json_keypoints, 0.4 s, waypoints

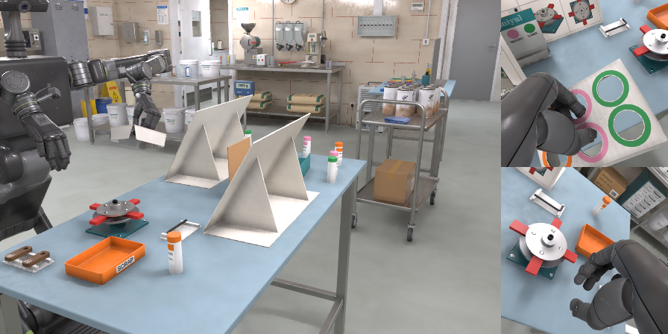R 458 -223 1044, -1 2 -100, 100 -1 -1, 18, tips 15 30 124, 23 63 125, 7 63 125, -10 40 66, -21 39 59. L 394 137 1051, -15 -45 -88, -99 0 17, 0, tips 15 -38 124, 16 -56 125, 6 -44 73, -10 -41 64, -21 -39 58. Base. Camera 1470 -910 1380, -49 82 -30, 86 52 -1
{"right": {"points": [458.3, -225.5, 1163.5, 438.6, -222.6, 1043.7, 476.4, -222.9, 1043.4], "thumb": [15.3, 30.4, 124.0], "index": [23.5, 63.0, 125.5], "middle": [6.7, 63.2, 125.1], "ring": [-10.2, 39.8, 66.1], "little": [-21.1, 39.4, 59.2]}, "left": {"points": [412.3, 191.7, 1156.4, 384.0, 137.5, 1052.7, 403.7, 137.4, 1049.3], "thumb": [14.9, -37.8, 124.4], "index": [16.1, -55.9, 125.1], "middle": [6.3, -43.8, 73.1], "ring": [-9.9, -40.8, 64.3], "little": [-20.8, -39.1, 58.2]}, "base": [0.0, 0.0, 0.000]}

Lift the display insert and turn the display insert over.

{"right": {"points": [460.4, -223.9, 1163.6, 441.0, -223.8, 1043.7, 479.0, -224.3, 1043.5], "thumb": [15.3, 30.3, 124.0], "index": [23.3, 63.0, 125.4], "middle": [6.8, 63.1, 125.1], "ring": [-10.3, 39.9, 65.5], "little": [-20.8, 39.4, 59.1]}, "left": {"points": [413.2, 171.7, 1165.8, 382.5, 139.7, 1053.9, 402.1, 140.5, 1050.1], "thumb": [15.0, -39.0, 124.1], "index": [16.3, -54.7, 125.7], "middle": [6.2, -43.8, 73.2], "little": [-21.5, -39.1, 57.4]}, "base": [0.0, 0.1, 0.000]}
